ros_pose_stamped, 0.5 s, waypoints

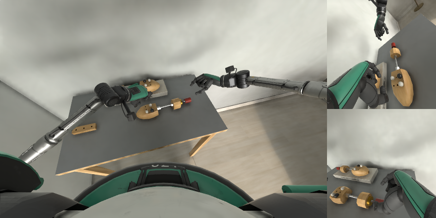R 535 -174 924, -21 72 -66, 96 28 0, 34, tips 15 13 124, 15 80 126, 6 44 74, -10 40 66, -21 39 59. L 438 106 931, 27 6 -96, -62 77 -13, 14, tips 17 -26 106, 17 -68 108, 6 -43 74, -10 -40 66, -21 -39 59. Base. Head 0 54. Camera 87 0 1392, 55 0 -83, 0 -100 0
right_pose: {position: {x: 0.5351, y: -0.1736, z: 0.9243}, orientation: {x: -0.547, y: -0.729, z: -0.247, w: 0.330}}
right_gripper: {position: 0.0335}
right_thumb: {thumb_x: 0.0151, thumb_y: 0.0132, thumb_z: 0.1240}
right_index: {index_x: 0.0151, index_y: 0.0799, index_z: 0.1255}
right_middle: {middle_x: 0.0062, middle_y: 0.0436, middle_z: 0.0742}
right_ring: {ring_x: -0.0100, ring_y: 0.0404, ring_z: 0.0660}
right_little: {little_x: -0.0210, little_y: 0.0394, little_z: 0.0594}
left_pose: {position: {x: 0.4379, y: 0.1061, z: 0.9313}, orientation: {x: -0.338, y: 0.930, z: -0.018, w: 0.141}}
left_gripper: {position: 0.0140}
left_thumb: {thumb_x: 0.0171, thumb_y: -0.0264, thumb_z: 0.1062}
left_index: {index_x: 0.0173, index_y: -0.0678, index_z: 0.1080}
left_middle: {middle_x: 0.0063, middle_y: -0.0431, middle_z: 0.0739}
left_ring: {ring_x: -0.0099, ring_y: -0.0405, ring_z: 0.0657}
left_little: {little_x: -0.0212, little_y: -0.0393, little_z: 0.0588}
base: {forward: 0.0000, left: 0.0000, turn_left: 0.000}
head: {pan: 0.002, tilt: 0.951}

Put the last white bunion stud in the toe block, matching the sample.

right_pose: {position: {x: 0.5352, y: -0.1736, z: 0.9242}, orientation: {x: -0.547, y: -0.729, z: -0.247, w: 0.329}}
right_gripper: {position: 0.0337}
right_thumb: {thumb_x: 0.0151, thumb_y: 0.0135, thumb_z: 0.1240}
right_index: {index_x: 0.0158, index_y: 0.0803, index_z: 0.1256}
right_middle: {middle_x: 0.0059, middle_y: 0.0437, middle_z: 0.0736}
right_little: {little_x: -0.0209, little_y: 0.0397, little_z: 0.0593}
left_pose: {position: {x: 0.4142, y: 0.1200, z: 0.9620}, orientation: {x: -0.331, y: 0.922, z: -0.021, w: 0.202}}
left_gripper: {position: 0.0141}
left_thumb: {thumb_x: 0.0176, thumb_y: -0.0267, thumb_z: 0.1061}
left_middle: {middle_x: 0.0063, middle_y: -0.0431, middle_z: 0.0740}
left_ring: {ring_x: -0.0099, ring_y: -0.0407, ring_z: 0.0661}
left_little: {little_x: -0.0212, little_y: -0.0393, little_z: 0.0598}
base: {forward: 0.0000, left: -0.0001, turn_left: 0.000}
